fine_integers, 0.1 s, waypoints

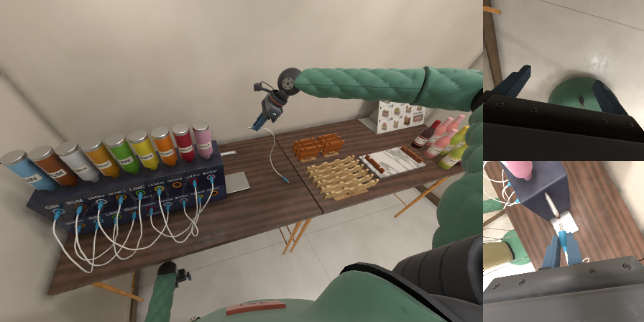R 719 -259 1161, 13 49 -86, 96 -27 -1, 13. L 440 242 429, 0 0 -100, 0 -100 0, 110. Base. Camera 137 -27 1609, 66 -19 -72, -28 -96 0
71910,-25870,116052,-22030,-16581,-5910,1272,43984,24214,42906,-31398,2,38,11000,0,0,0

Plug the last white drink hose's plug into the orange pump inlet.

71874,-25894,116045,-22161,-16469,-5952,15,43938,24245,42907,-31407,2,19,11000,-16,34,-14
